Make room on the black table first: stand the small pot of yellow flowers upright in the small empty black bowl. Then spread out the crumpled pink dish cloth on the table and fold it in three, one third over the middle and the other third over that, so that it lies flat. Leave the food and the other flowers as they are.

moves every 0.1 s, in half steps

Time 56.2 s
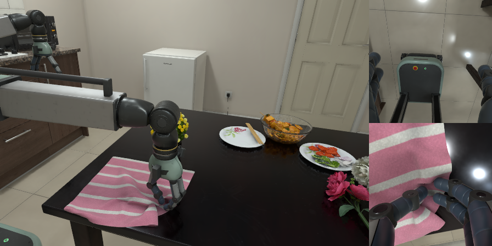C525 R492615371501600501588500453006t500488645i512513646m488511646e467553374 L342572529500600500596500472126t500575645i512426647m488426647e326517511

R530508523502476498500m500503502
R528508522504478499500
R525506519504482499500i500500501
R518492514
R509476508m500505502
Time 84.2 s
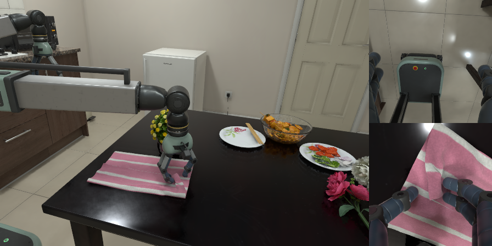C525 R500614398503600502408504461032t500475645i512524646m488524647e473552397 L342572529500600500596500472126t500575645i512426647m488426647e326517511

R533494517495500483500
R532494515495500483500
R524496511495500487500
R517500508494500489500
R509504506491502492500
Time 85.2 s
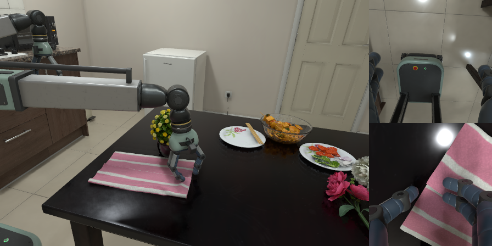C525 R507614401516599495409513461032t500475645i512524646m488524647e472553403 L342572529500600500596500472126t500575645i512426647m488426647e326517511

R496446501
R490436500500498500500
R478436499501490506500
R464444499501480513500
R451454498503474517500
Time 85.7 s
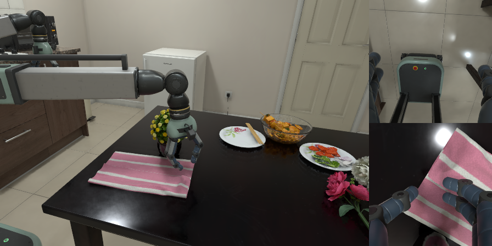C525 R505602401514599496411511456032t500475645i512524646m488524647e471543403 L342572529500600500596500472126t500575645i512426647m488426647e326517511

R443466498504472519500
R445474497502474519500
R451482498503476517500
R462486498501480513500
R471488500502486509500
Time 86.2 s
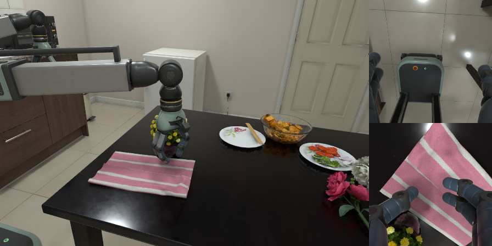C525 R494597401502600499420501441032t500475645i512524646m488524647e467538400 L342572529500600500596500472126t500575645i512426647m488426647e326517511

hold
R492494500
R498496500500498502500
R498498500
hold
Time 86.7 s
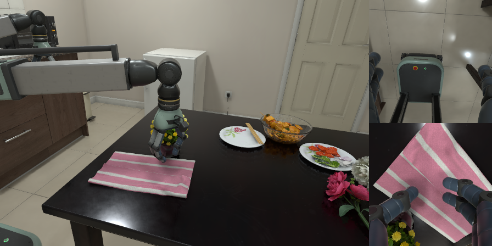C525 R492597401500600500422500438032t500475645i512524646m488524647e467537400 L342572529500600500596500472126t500575645i512426647m488426647e326517511

hold
R491496502500486500500
R483494505500468500500
R470494506500446500500
R462492508500428500500
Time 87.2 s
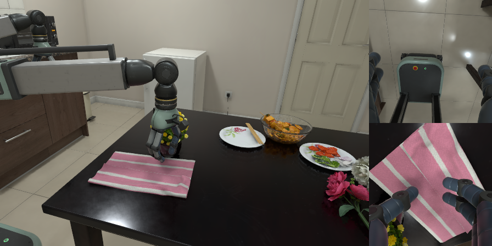C525 R489596401500600500436500423032t500475645i512524646m488524647e465537400 L342572529500600500596500472126t500575645i512426647m488426647e326517511

R453492509500412500500
R447490511500400500500
R443490511500392500500
R442492513502388500500
R444492513502388500500
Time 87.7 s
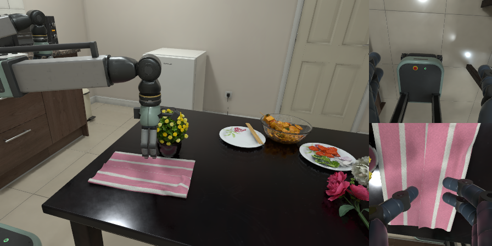C525 R478595404500600500506500400032t500475645i512524646m488524647e454536402 L342572529500600500596500472126t500575645i512426647m488426647e326517511

R446494515502388500500
R445494519500388500500
R447494522500388500500
R450496526500388500500
R453498531500388500500
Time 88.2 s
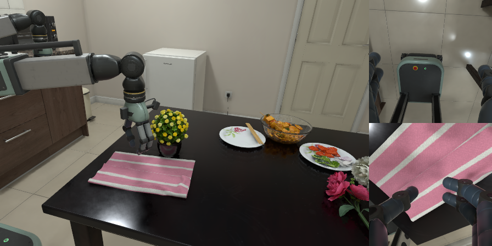C525 R467594408500600500577500436032t500475645i512524646m488524647e443536405 L342572529500600500596500472126t500575645i512426647m488426647e326517511

R454498535500388500500
R453500537500388500500
R453500539500388502500
R455500540500388502500
R459500541500388500500
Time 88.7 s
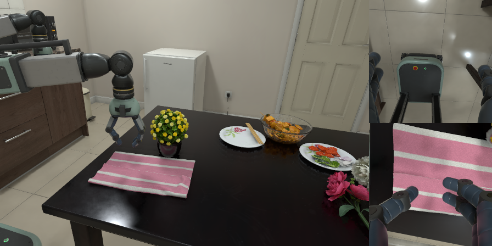C525 R457595416500600500599500513032t500475645i512524646m488524647e434536411 L342572529500600500596500472126t500575645i512426647m488426647e326517511

R463502541500388500500m500499500
R467504542500388500500t500504499i500498500m500497499
R471504543500388500500t500502500m500499500
R477504544500388500500t500503500m500498500
R480506545500388500500t500500501
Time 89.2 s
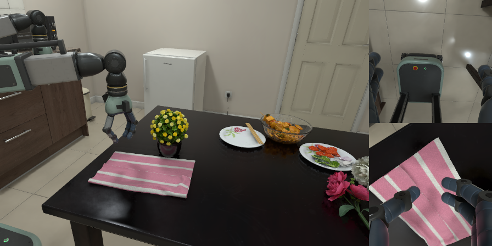C525 R451596425500600500558500582028t500477645i512523646m488522646e427537418 L342572529500600500596500472126t500575645i512426647m488426647e326517511

R484506546500388500500t500502500i500498500m500498500
R486508546500388502500t500501500
R488506547500390502500t500503499m500498500
R489508545500392500500t500501500i500501500m500500501
R490506541500404500500t500504499i500498499m500498499
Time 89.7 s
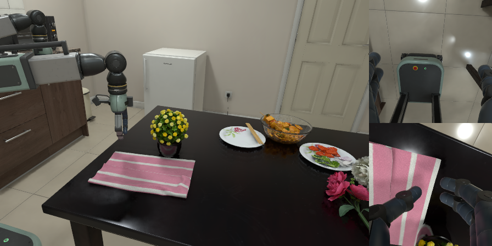C525 R449598435500600500481500598024t500479645i512521646m488521647e425539426 L342572529500600500596500472126t500575645i512426647m488426647e326517511

R491504535500416500500t500499500i500499500m500499500
R494502527500436500500m500499500
R496502522502452500500t500498501i500500501m500501501
R495500513502472500500m500501500
R497498505500486500500
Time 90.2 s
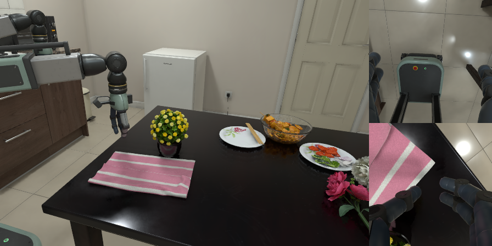C525 R448599440500600500444500583025t500479646i512520647m488520647e424540431 L342572529500600500596500472126t500575645i512426647m488426647e326517511

hold
hold
hold
R498512489
R497528477
R495546464
